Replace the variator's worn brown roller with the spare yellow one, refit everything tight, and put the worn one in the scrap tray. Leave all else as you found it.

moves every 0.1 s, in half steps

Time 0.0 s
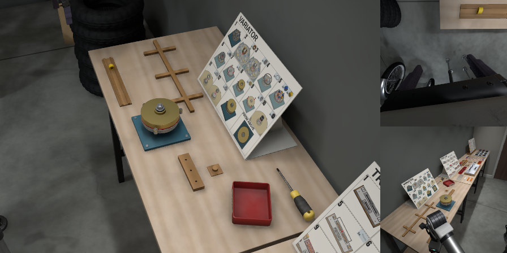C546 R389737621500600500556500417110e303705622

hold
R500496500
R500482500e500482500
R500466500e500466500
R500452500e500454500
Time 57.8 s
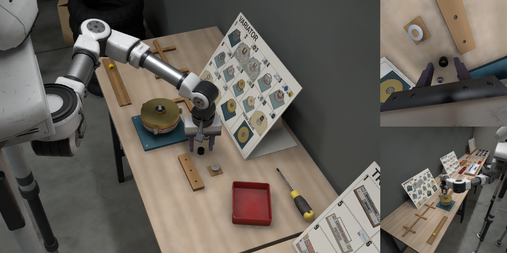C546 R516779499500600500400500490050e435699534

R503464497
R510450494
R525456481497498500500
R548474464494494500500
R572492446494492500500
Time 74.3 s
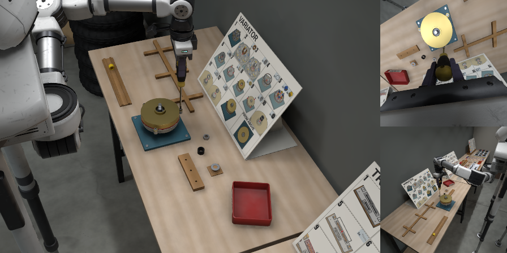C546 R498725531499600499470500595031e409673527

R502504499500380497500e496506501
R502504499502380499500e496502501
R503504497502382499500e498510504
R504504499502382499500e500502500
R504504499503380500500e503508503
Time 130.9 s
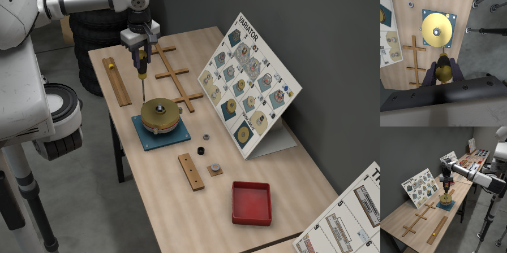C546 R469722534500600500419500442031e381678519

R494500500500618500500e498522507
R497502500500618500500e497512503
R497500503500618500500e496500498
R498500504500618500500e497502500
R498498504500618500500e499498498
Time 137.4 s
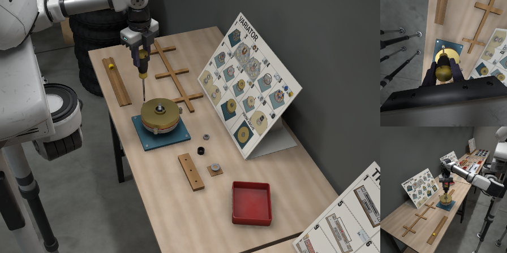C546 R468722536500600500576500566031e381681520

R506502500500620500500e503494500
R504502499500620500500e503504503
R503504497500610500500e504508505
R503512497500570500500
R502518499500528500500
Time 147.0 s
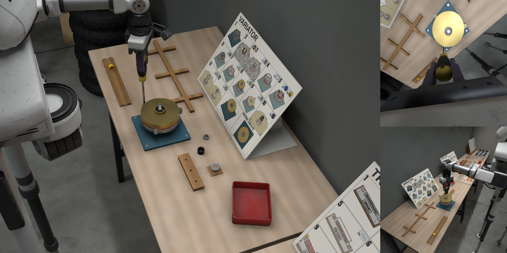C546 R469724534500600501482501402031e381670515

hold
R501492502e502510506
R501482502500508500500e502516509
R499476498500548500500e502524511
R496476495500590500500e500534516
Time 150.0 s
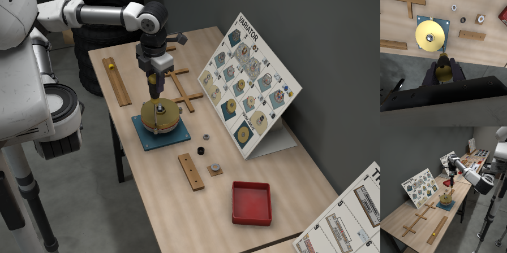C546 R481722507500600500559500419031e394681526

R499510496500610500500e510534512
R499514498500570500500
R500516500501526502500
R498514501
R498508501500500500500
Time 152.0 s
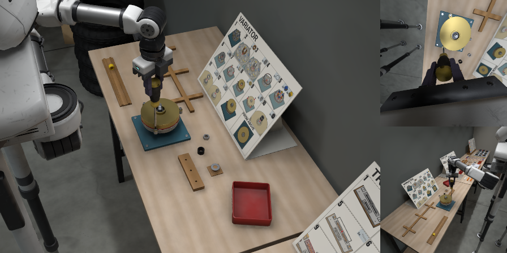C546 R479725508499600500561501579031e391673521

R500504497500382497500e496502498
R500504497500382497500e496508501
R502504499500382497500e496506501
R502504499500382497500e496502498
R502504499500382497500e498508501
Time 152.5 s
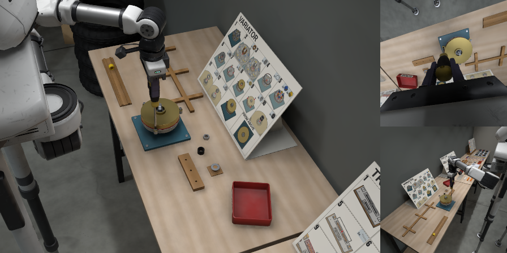C546 R479725507499600499468500595031e390672521

R502504499502382499500e497514505
R502504499502382499500e497502500
R503502497502382499500e497500500
R503502497502382499500e498502501
R504502499503382500500e498498501
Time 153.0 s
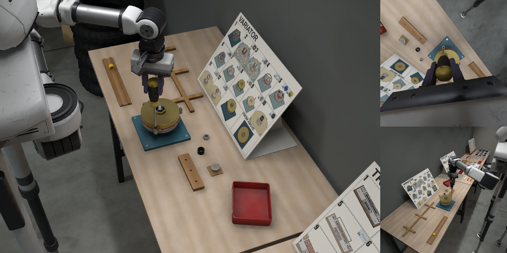C546 R479725506500600499400500506031e390673521

R503502500502382499500e500500500
R503502500503382500500e502490496
R503502500503382500500e502490496
R503500500501390502500e500484494
R503490500500430500500
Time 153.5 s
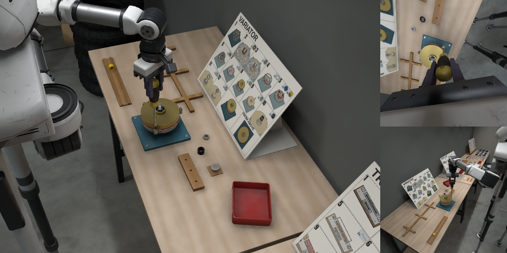C546 R480725506500600500443500418031e391671521

R500480500500480500500e505504503
R500482500500544500500e507538520
R499492498500592500500e511556528
R497500500500614500500e514562528
R496500501500618500500e505536515
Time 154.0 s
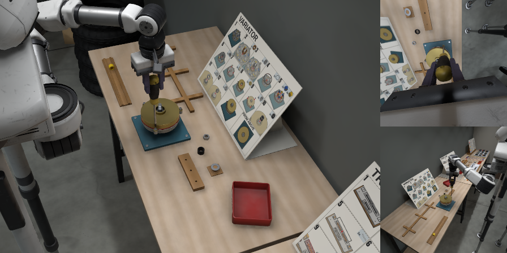C546 R479722506500600500410500456031e393680525

R497500503500620500500e498506501
R497500503500620500500e497502500
R498500501500618500500e497500500
R498500501500618500500e497500500
R497500503500618500500e496500498
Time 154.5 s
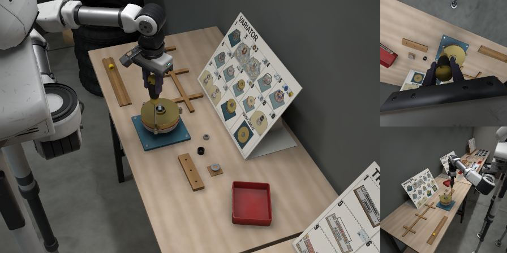C546 R479723506500600500426500568031e392681525

R498500504500620500500e494502500
R501498504500620500500e498502501
R501498504500618500500e499496498
R503500503500618500500e501502502
R503500503500618500500e500504503
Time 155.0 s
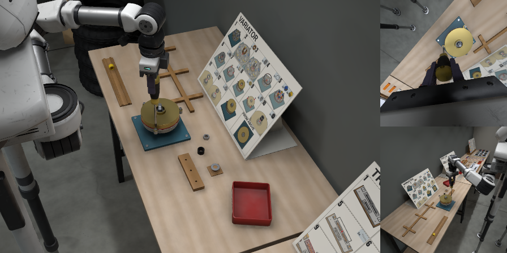C546 R479723507500600500526500597031e392681525

R503500503500620500500e500498500
R503500503500620500500e501502502
R503500500500618500500e504502502
R504500499500618500500e503496500
R504502499500620500500e504500502
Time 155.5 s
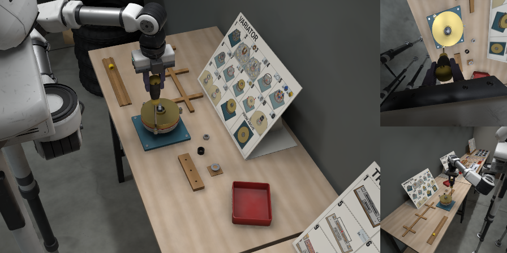C546 R480723508500600500598500522031e393681525

R503502497500620500500e503498500
R502502499500618500500e503498500
R502502499500610500500e503498500
R502512499500570500500
R500518497500528500500
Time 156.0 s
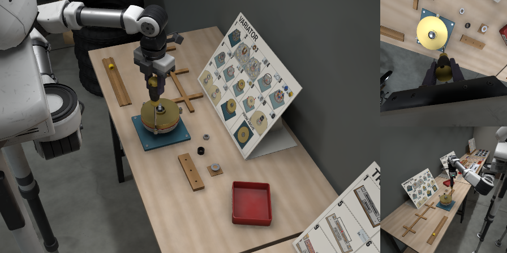C546 R481725507500600500580500441031e394682526

R500514497
hold
R500504500
hold
R500504500500490500500
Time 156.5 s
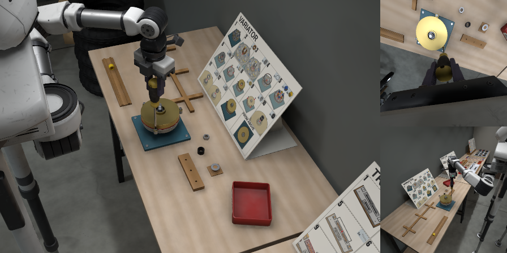C546 R481725507500600500580500440031e394683526

R500504500500450500500
R498504501500408500500e486456481
R498504501500384500500
R498504501500380500500e489462481
R498504501499380498500e494484490
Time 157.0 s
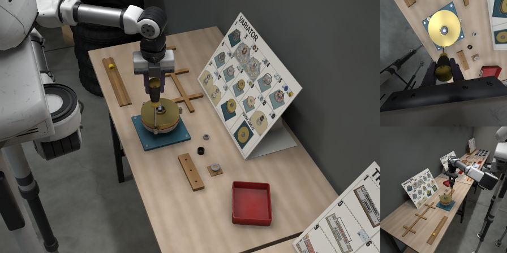C546 R480725508499600501597501523031e391673522

R498504501499378498500e496502498
R500504500499378498500e497502500
R502504499499380498500e496500498
R502504499500380497500e497508503
R500504497500378497500e494506500
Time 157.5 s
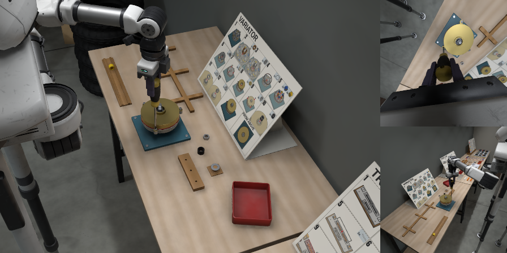C546 R479725507499600500525501597031e391673522

R499504498500378497500e495502497
R499504498500378497500e493510501
R500506497502380499500e492502499
R503506497502380499500e496498498
R503504497502378499500e500508503
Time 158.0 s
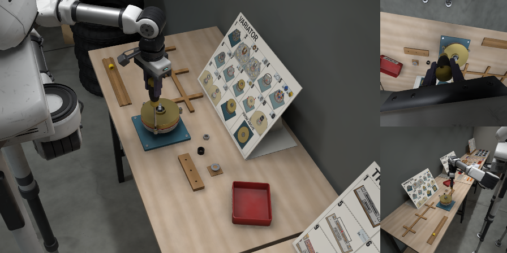C546 R479725507499600499425500567031e390672521

R503504500502378499500e497502500
R503504500502380499500e497500500
R503504497503380497500e498504501
R503504497504378499500e500500500
R504504499503378500500e501500502
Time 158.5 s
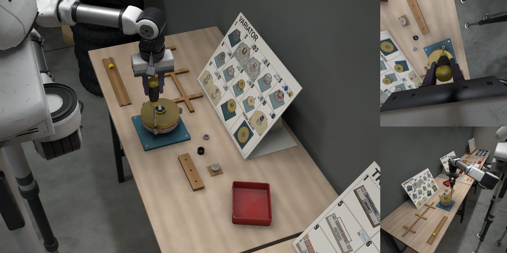C546 R479725506500600500407500464031e391673521

R504504502500380500500e501482492
R503500503500388500500e502490496
R503490503502426499500e503500500
R503480500503480500500e505502503
R500480500500544500500e506518510
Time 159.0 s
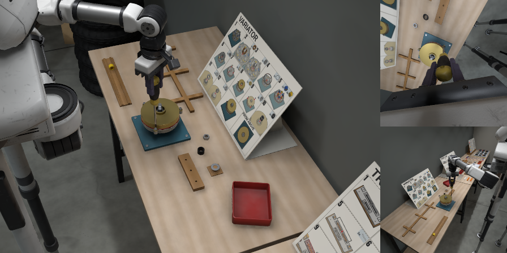C546 R480723506500600501442501419031e391672521

R496490498500592500500e505530515
R497500500500614500500
R497502500500618500500
R496500501500618500500e504528510
R496500501500618500500e496502498
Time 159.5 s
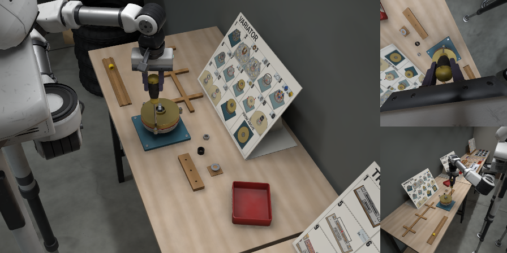C546 R479722506500600500400500509031e393681525

R496500501500618500500e495498497
R497500503500620500500e496500498
R498500504500620500500e497500500
R498500504500618500500e500502500
R500500503500618500500e499498498
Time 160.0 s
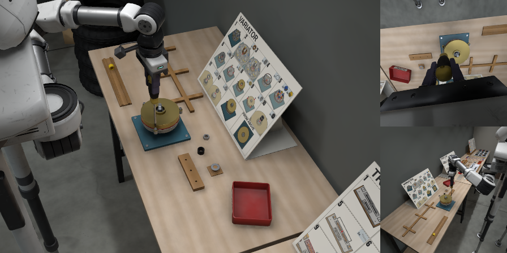C546 R478722507500600500462500592031e392681525

R503500503500618500500e501502502
R503498503500620500500e503504503
R503500503500620500500e499494498
R503500503500618500500e503498500
R504500502500618500500e501500502
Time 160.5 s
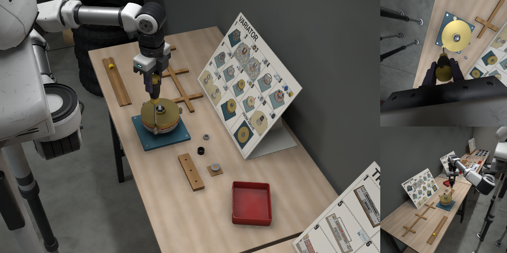C546 R479722508500600500564500577031e392681525

R506500500500620500500e502492499
R504500499500620500500e505502503
R503502497500618500500e504502502
R504504499500618500500e505504503
R502502499500618500500e504502502
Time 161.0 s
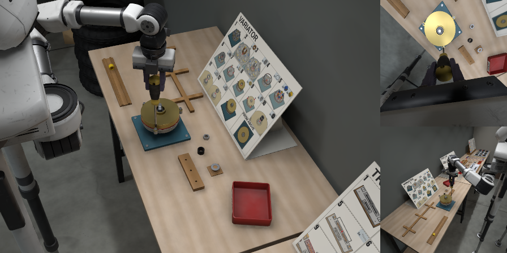C546 R481723507500600500598500478031e393681526

R500502497500612500500e503506503
R500512497500572500500e501506502
R500518497
R499514498
hold
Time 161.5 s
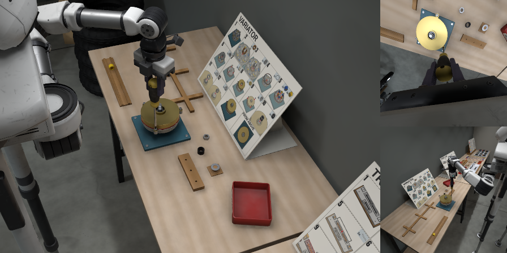C546 R480725507500600501580500440031e393683526

hold
R500504497
R500504497498492501500
R500504500498452501500
R498506501498408501500
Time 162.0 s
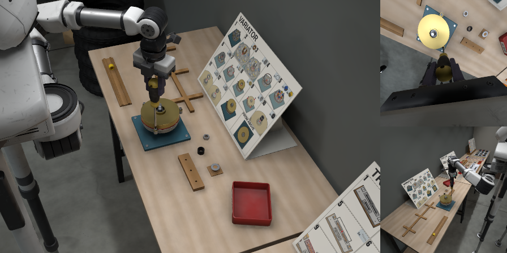C546 R480725507500600501592501460031e393681525

R498504501499384498500e483448475
R498504501500380500500e489462481
R500504500500380500500e495482491
R499504498499378498500e496500498
R499504498499378498500e494502500
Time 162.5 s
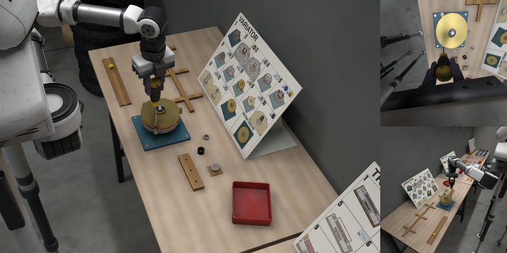C546 R480725508499600500578500562031e391673522

R499504498499380498500e496502498
R499504498499380498500e496510501
R499504498500378497500e493504498
R499504498500378497500e493500498
R500504497500380497500e497508503
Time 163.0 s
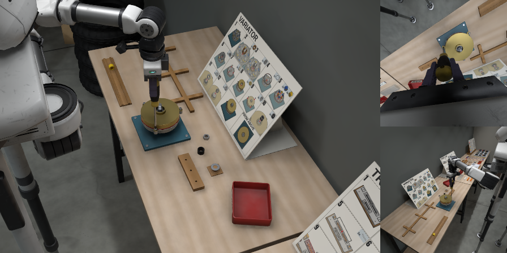C546 R479725507499600500481500598031e390673521

R500504497502380499500e496500498
R500504497502378499500e497498497
R502504496502378499500e497506503
R503504497502380499500e500504503
R503504497500380500500e501502502
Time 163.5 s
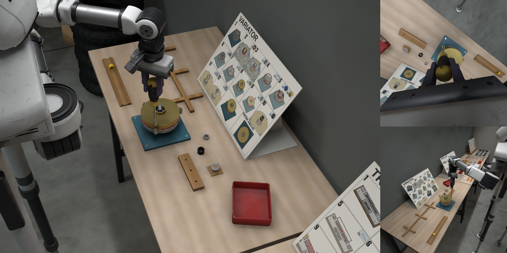C546 R479725506500600500404500529031e390673521

R503504500500378500500e501502502
R502504499502378499500e500500500
R503504500500378500500e501500502
R503504500500380500500e501480492
R504502502500388500500e502488496
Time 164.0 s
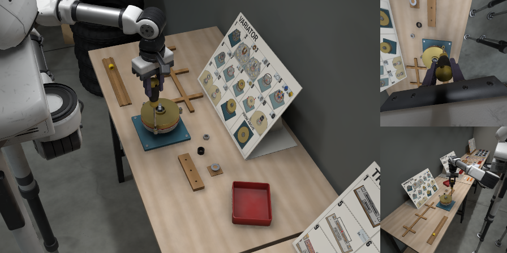C546 R480725506501600500430500429031e390671521

R501490502501428502500e503498500
R501478502500478500500e504504502
R500480500500542500500e505520512
R497492497500592500500e506530516
R499500498500614500500
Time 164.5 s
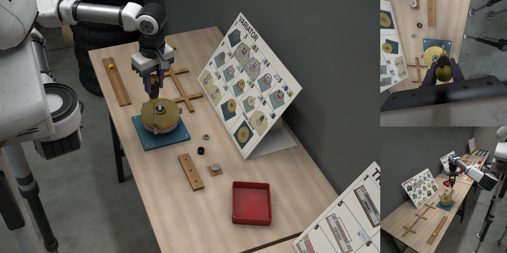C546 R479722506500600500415500447031e392675523

R497500500500618500500
R497500503500618500500e505530512
R497500503500618500500e497502500
R497500503500618500500e496498498
R498500501500620500500e496498498
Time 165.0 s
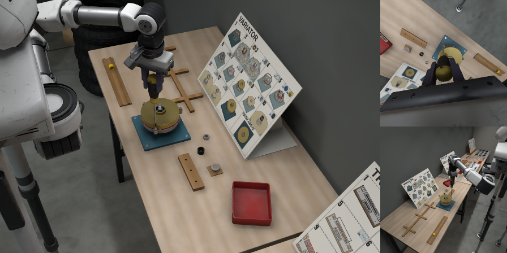C546 R479722506500600500413500550031e392681525

R498500501500620500500e497502500
R500500503500618500500e498504501
R500500503500618500500e499498498
R500500503500620500500e500502500
R501500502500620500500e501504502
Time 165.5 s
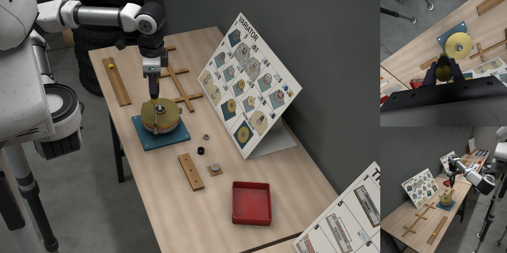C546 R479722507500600500505500600031e392681525

R503500503500618500500e499494498
R503500503500618500500e504500502
R504500502500618500500e504500502
R504502502500620500500e502494499
R504500502500620500500e504502502
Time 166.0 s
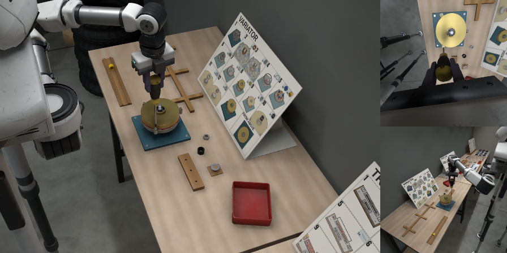C546 R480722508500600500591500542031e393681525

R503500500500618500500e504500502
R504502499500618500500e505504503
R502502499500620500500e504502502
R502504499500612500500e503508503
R499512498500570500500e501506502
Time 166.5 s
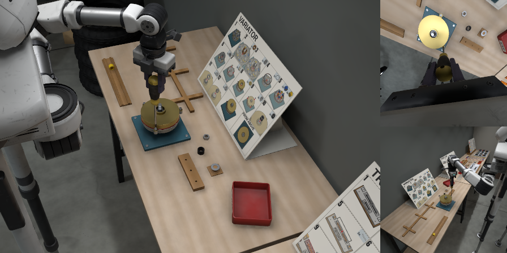C546 R481723507500600500583500444031e394682526

R499518498500526500500e498508501
R500514500e500504500
hold
R500504500500500500500
hold
R500504500500492500500
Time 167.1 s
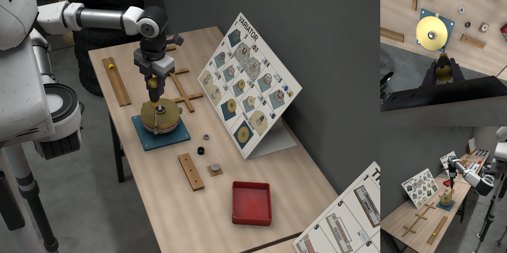C546 R480725507500600500580500440031e393683526

R500504500500452500500
R497504500500408500500
R497504500500384500500e485442473
R497502500500378500500e490458479
R497504500498378501500e494482490
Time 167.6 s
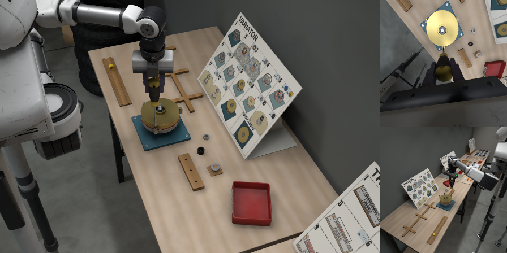C546 R480725507500600500599500513031e391674522

R498504501498380501500e497502500
R497504500499380498500e497504500
R499504498500380500500e493496498
R499504498500380500500e497500500
R499504498500380500500e497502500
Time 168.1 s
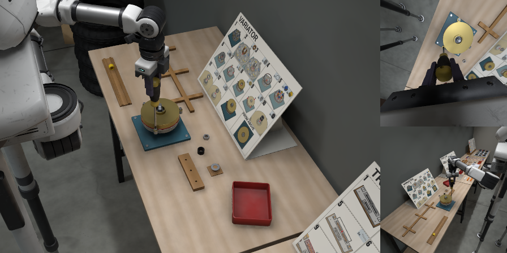C546 R479725508499600500535501594031e390673521

R500504497502380499500e494502500
R500504497502380499500e497510503
R500504497502378499500e496500498
R500504497502378499500e496498498
R500504497502380499500e501504502
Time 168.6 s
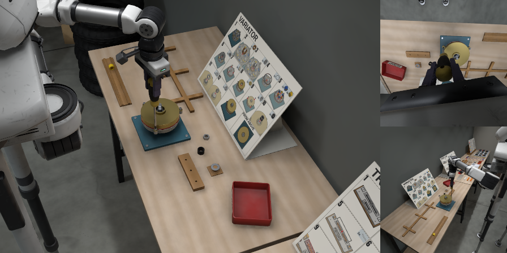C546 R478725506500600500433500574031e390673521

R502504499502380499500e501504502
R503502500500380500500e503500500
R504502499500380500500e504500502
R506502500501378502500e503492500
R506502500503378500500e504498502
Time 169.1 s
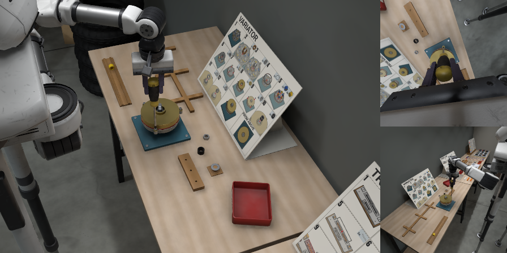C546 R479725506500600499403500475031e391673521

R503502500503380500500
R501500502502390499500e500490494
R501488502500428500500e501500502
R503478500500480500500e507504505
R500482497501544502500e508518512
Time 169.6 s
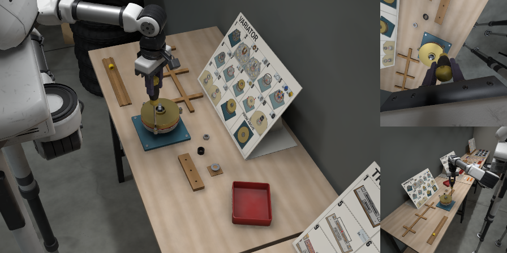C546 R480723506500600500446500416031e391671521

R497494497501594502500e504532517
R497500500500616500500
R496500501500618500500
R496500501500618500500e504528510
R498500501500618500500e497502500
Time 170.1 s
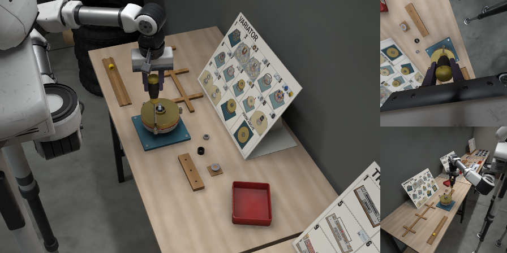C546 R479722506501600500401501487031e393681525

R498500501500618500500e496498498
R497500503500618500500e496500498
R498500504500620500500e499500498
R501500504500620500500e501504502
R501500504500618500500e499496498
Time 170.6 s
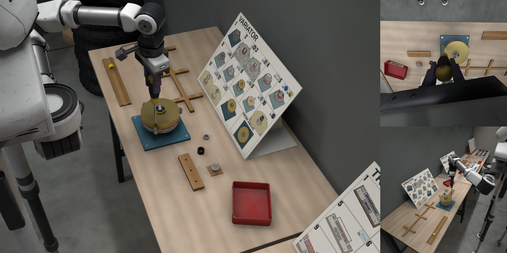C546 R479722507500600500452500588031e392681525

R501500504500618500500e500500500
R501500504500618500500e501502502
R503500503500620500500e502496499
R504500502500620500500e504502502
R503500500500618500500e504502502
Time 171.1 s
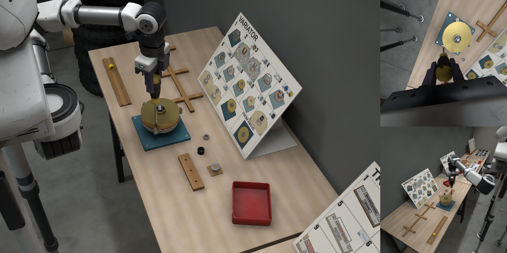C546 R479722508500600500556500583031e393681525

R503500500500618500500e502492499
R503500500500620500500e504500502
R503502497500620500500e504500502
R504502499500618500500e505504503
R502502499500618500500e504502502
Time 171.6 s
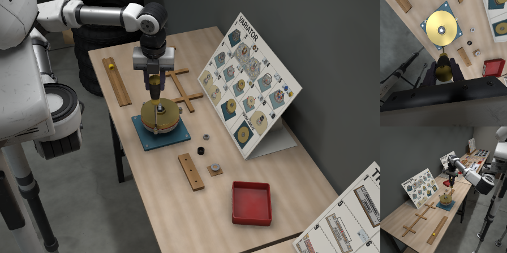C546 R481722507500600500599500489031e393681526

R502504499500612500500e504504502
R500512497500570500500
R500518497500526500500
R502514499
hold
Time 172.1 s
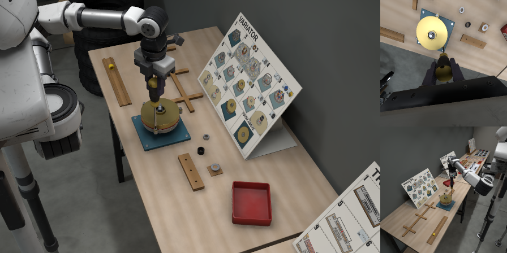C546 R481725507499600501580501440031e394683526

hold
R500504500499452498500e488478489
R498504501499404498500
R497504500499382498500
R497504500500380500500e486464481
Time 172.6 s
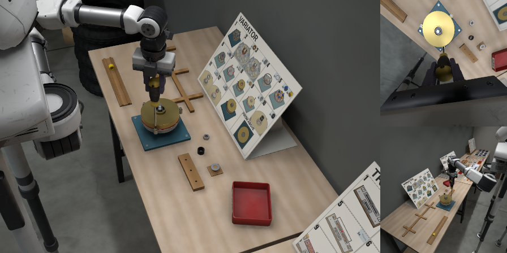C546 R480725507499600500600501490031e392675523

R497504500500378500500e491482489
R497504500499378498500e493502498
R497504500499378498500e494504500
R497504500499380498500e495500497
R499504498499380498500e497506500
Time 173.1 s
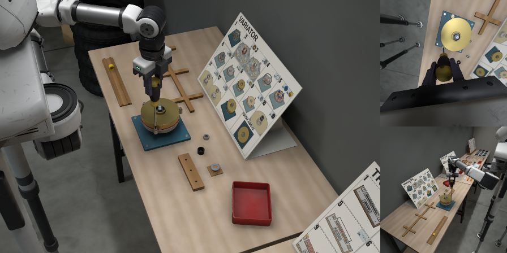C546 R479725508499600500555501584031e390673521

R500504497500378500500e497502500
R500504497500378500500e499498498
R500504497502378499500e497508503
R500504497502380499500e496500498
R502504499502380499500e496498498
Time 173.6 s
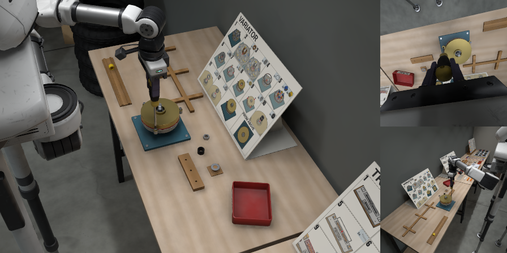C546 R479725507499600500460500592031e390673521

R502504499502378499500e498504501
R503504500502378499500e500504503
R503504500502378499500e500500500
R504504499502378499500e501502502
R504504499503380500500e502496499
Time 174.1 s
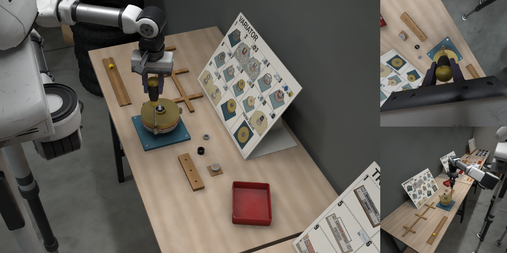C546 R479725506500600499400500496031e391673521

R504504499503380500500e503496500
R503504500502378499500e499486493
R503502500502386499500e500494497
R503490500500428500500
R503480500500480500500
